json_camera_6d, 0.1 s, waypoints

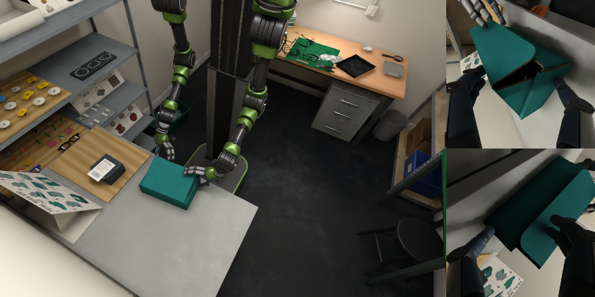R -315 59 1316, 16 98 -14, 75 -22 -63, 89, tips 0 -53 146, 12 55 146, -12 51 148. L -146 152 1229, -87 24 43, 48 62 62, 114, tips 0 66 147, 12 -63 147, -12 -68 146. Base. Camera 1979, 6 -59 -80
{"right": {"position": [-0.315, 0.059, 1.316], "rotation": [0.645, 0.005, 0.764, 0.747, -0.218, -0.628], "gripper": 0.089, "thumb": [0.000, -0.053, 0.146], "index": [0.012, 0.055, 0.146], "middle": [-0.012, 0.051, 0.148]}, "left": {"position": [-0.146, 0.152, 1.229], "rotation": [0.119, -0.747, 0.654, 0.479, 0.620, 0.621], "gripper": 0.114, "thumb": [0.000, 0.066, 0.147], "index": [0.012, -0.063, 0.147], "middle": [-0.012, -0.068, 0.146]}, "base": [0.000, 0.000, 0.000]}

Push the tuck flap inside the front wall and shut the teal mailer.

{"right": {"position": [-0.325, 0.062, 1.313], "rotation": [0.561, 0.020, 0.828, 0.775, -0.365, -0.516], "gripper": 0.091, "thumb": [0.000, -0.057, 0.145], "index": [0.012, 0.056, 0.146], "middle": [-0.012, 0.048, 0.148]}, "left": {"position": [-0.145, 0.152, 1.230], "rotation": [0.126, -0.739, 0.661, 0.470, 0.632, 0.617], "gripper": 0.103, "thumb": [0.000, 0.062, 0.148], "index": [0.012, -0.052, 0.149], "middle": [-0.012, -0.068, 0.147]}, "base": [0.000, 0.001, 0.000]}
